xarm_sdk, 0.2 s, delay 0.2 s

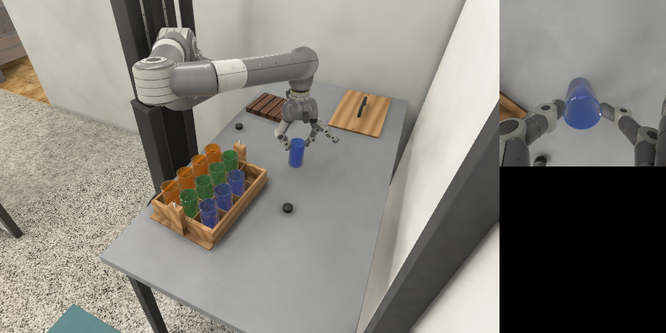R 532 86 94, 4 5 -100, 60 80 7, 43, tips 0 -35 175, 30 116 164, 0 31 177, -30 120 161. Base. Camera 968 -676 741, -49 57 -66, 76 65 0
arm.set_servo_cartesian([532.2, 85.8, 93.7, 176.1, 0.0, 142.9])
arm.set_gripper_position(241)
arm.move_thumb(0.0, -35.2, 175.5)
arm.move_index(30.3, 116.0, 164.4)
arm.move_middle(0.0, 31.2, 177.1)
arm.move_ring(-30.3, 120.0, 161.2)
base.move(0.0, 0.0, 0.0)

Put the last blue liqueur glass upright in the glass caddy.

arm.set_servo_cartesian([531.3, 82.3, 99.4, 176.0, 0.1, 142.9])
arm.set_gripper_position(153)
arm.move_thumb(0.0, -11.5, 167.7)
arm.move_index(30.3, 109.7, 169.0)
arm.move_middle(0.0, -1.5, 165.1)
arm.move_ring(-30.3, 106.7, 170.2)
base.move(-0.1, -0.1, 0.0)
